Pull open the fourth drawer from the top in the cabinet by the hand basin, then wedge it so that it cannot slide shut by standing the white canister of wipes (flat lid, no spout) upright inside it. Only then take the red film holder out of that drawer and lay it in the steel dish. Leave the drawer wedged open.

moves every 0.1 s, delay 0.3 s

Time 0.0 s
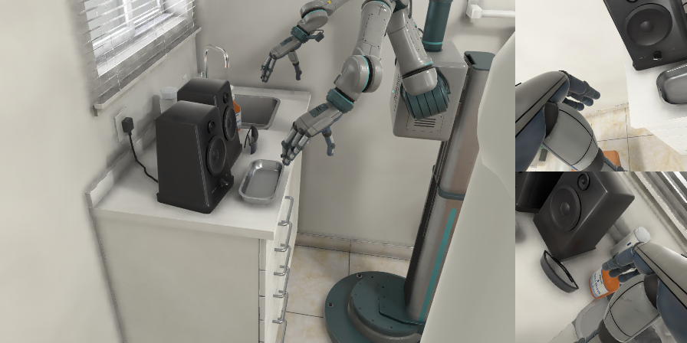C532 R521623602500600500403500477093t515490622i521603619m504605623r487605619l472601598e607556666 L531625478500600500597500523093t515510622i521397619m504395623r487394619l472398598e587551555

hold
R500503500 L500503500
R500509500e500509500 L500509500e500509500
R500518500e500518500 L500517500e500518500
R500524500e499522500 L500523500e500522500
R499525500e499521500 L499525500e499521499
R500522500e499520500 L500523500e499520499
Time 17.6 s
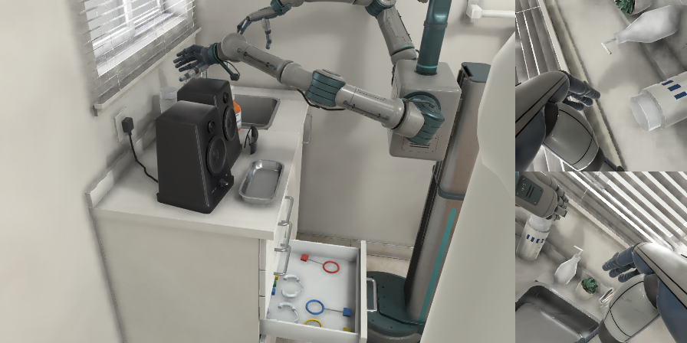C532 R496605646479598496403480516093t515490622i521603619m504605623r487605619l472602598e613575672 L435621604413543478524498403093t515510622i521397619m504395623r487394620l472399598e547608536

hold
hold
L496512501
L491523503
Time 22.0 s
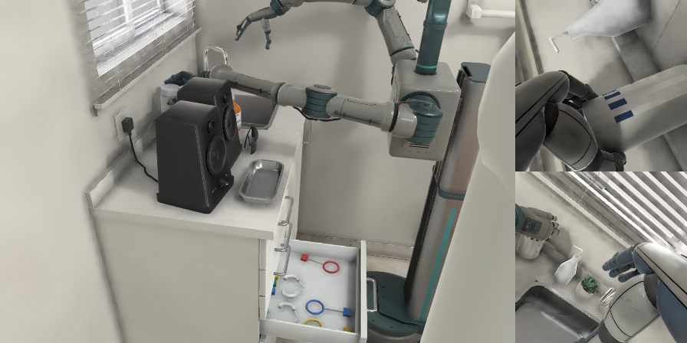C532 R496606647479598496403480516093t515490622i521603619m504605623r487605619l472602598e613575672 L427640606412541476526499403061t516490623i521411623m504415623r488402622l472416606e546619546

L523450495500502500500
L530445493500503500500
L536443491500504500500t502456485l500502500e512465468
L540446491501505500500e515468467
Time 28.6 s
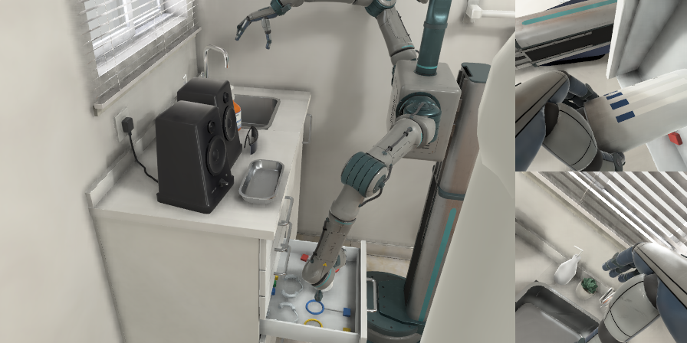C532 R496605646479598496403480516093t515490622i521603619m504605623r487605619l472602598e613575672 L557750521474548584404498471061t515490622i522411623m504415623r488402622l472403601e566642478

L501506500
hold
hold
L500500500t503466492i499522499m501512498
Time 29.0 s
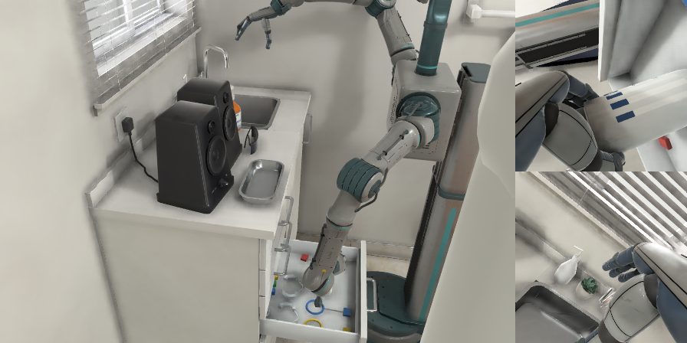C532 R496605646479598496403480516093t515490622i521603619m504605623r487605619l472602598e613575672 L558755521473548583404498470061t515490622i522411623m504415623r488402622l472403601e565646480

Lt501488499i499507501m500504500
Lt500501500i500499500m500499500l500499500
Lt500503500i500497500m500497500l500498499
Lt500504500i500496499m500495500
Lt500516499i500486496m500483499r500496499l500498499
Lr500495498l500498499
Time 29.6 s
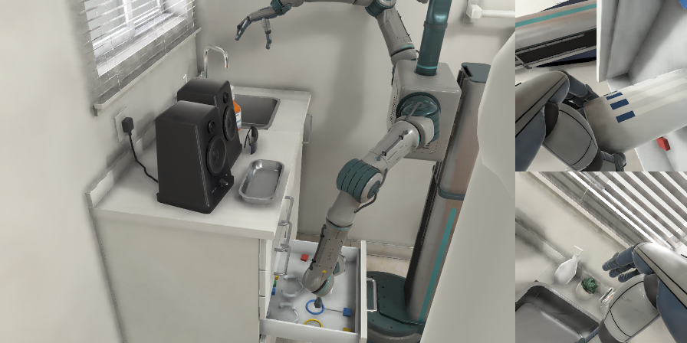C532 R497605647479598496403480516093t515490622i521603619m504605623r487605619l472602598e613575672 L558755521473549583404498470066t516492623i521409623m504414623r488402622l472402601e565646480

Lt500511499i500494498m500490499r499494498l500498499
Lt500503500l500498499
hold
L500498499r500499500
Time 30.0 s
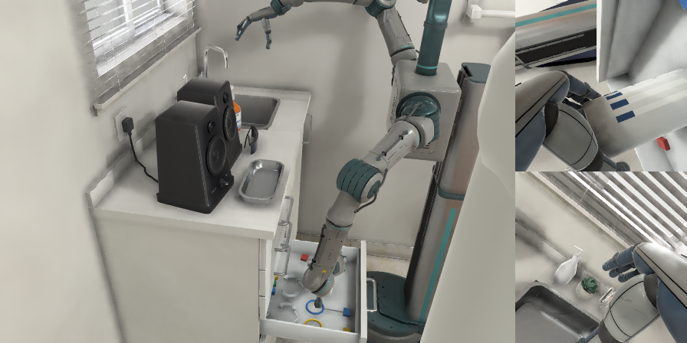C532 R497605647479598496403480516093t515490622i521603619m504605623r487605619l472602598e613575672 L558755521473549583404498470093t515507622i522397619m504398623r488398620l472400599e565646480

L502490493l500501501
L504482487r500501500
L505477484r500500499
L507474484500501501500r500499499
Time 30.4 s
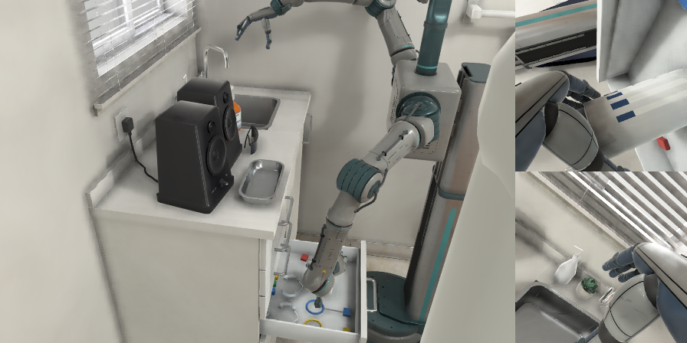C532 R496605647479598496403480516093t515490622i521603619m504605623r487605619l472602598e613575672 L558754521473549583404498470093t515508622i521398619m504397622r487395620l472399598e565644479

L508472484499502504500r500501500e523471479
Re501498500 L510472487498503507500e524470481
Re500499499 L511478499497505513500e519470487
L511488512496508518500
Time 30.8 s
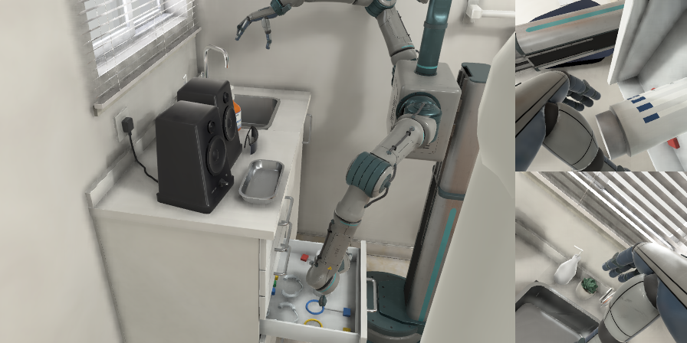C532 R496605647479598496403480516093t515490622i521603619m504605623r487605619l472602598e613575672 L560744514473549583404496471093t515508622i521398619m504397622r487395619l472400599e573633471

L510496521495509521500
L509503526493508522500
L509507528492508522500
L509509528492508521500
